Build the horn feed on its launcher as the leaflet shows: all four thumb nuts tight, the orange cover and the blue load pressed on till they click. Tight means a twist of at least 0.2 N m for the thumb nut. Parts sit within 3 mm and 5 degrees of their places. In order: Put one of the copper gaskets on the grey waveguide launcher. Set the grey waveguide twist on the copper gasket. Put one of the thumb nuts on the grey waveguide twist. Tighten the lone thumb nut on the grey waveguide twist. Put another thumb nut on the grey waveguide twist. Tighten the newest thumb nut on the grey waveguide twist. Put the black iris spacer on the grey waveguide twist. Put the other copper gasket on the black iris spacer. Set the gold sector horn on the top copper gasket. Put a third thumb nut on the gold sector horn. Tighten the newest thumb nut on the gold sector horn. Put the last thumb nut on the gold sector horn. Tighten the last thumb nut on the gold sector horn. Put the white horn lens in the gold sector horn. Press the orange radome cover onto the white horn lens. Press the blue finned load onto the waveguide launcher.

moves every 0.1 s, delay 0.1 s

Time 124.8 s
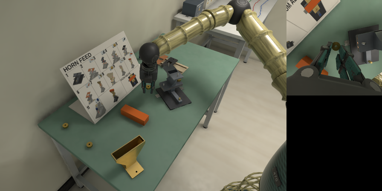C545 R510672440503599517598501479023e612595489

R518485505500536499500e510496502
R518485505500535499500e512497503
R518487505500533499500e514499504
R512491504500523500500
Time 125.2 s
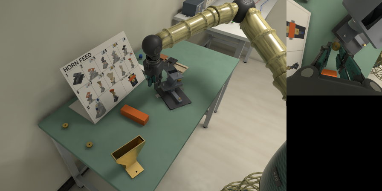C545 R518666443511599512574500433023e618594490

R506495502500512499500
R503497501500506499500
R503497501500505500500
R503497501500505500500e503494499
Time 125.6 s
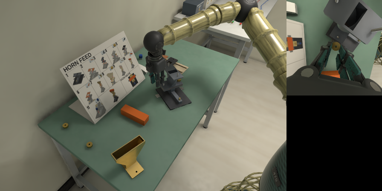C545 R520665444513599510564499423023e619594491

R502498498500504500500e501485495
R501500495500504499500e499465486
R503498498501505500500e500447476
R504495503501506501500e504445474
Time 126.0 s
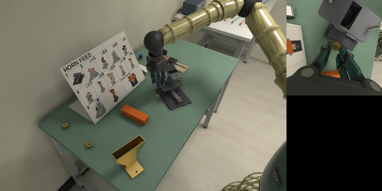C545 R521665443515598510559499419023e620580485

R505494503500506500500e504458478
R503496503500505500500e502468481
R503497502500507500500e500461474
R506494501500511500500e498445459
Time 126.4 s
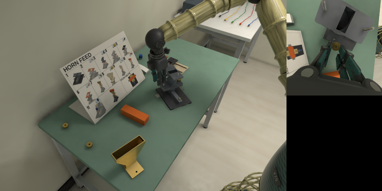C545 R522664445515599508551499414023e621563475

R507493501501512500500e497449459
R504495501501507500500e499473476
hold
hold
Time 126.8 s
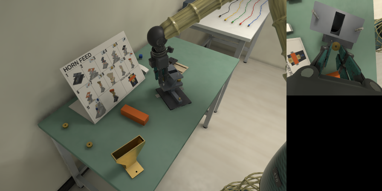C545 R524662446516599507541500409023e620550464

hold
hold
hold
R500506503e496494494
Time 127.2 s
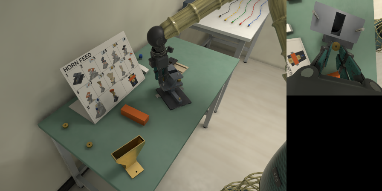C545 R524662446516599507541500409023e620550464

R500511505e491489487
R499514505e488488483
R499514505e487489483
R500511504e490491486
